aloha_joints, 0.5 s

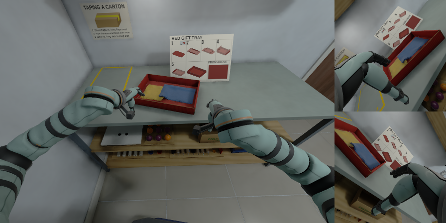R joints 56 36 -40 129 59 -129 109, 504 -94 944, 31 0 -95, 95 0 31, 81, tips 13 -11 103, 18 88 105, 3 90 106. L joints 45 57 -26 124 59 -87 73, 545 199 944, 31 -6 -95, -93 18 -31, 81, tips 12 11 103, 18 -89 104, 3 -90 106. Torso joints 193. Base. Head 8 36. Camera 170 13 1312, 68 11 -73, 14 -99 -2
[0.791, 1.001, -0.456, 2.166, 1.027, -1.521, 1.271, 1.00, 0.012, 0.011, 0.103, 0.018, -0.089, 0.104, 0.003, -0.090, 0.106, 0.980, 0.634, -0.706, 2.245, 1.027, -2.253, 1.908, 1.00, 0.013, -0.011, 0.103, 0.018, 0.088, 0.105, 0.003, 0.090, 0.106, 0.193, 0.000, 0.000, 0.000, 0.138, 0.629]

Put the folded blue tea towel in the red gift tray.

[0.788, 1.006, -0.452, 2.179, 1.030, -1.527, 1.279, 1.00, 0.013, 0.011, 0.103, 0.018, -0.089, 0.105, 0.003, -0.090, 0.106, 0.978, 0.633, -0.703, 2.257, 1.034, -2.270, 1.918, 1.00, 0.013, -0.011, 0.103, 0.018, 0.090, 0.104, 0.003, 0.090, 0.106, 0.193, 0.000, 0.000, 0.000, 0.138, 0.629]
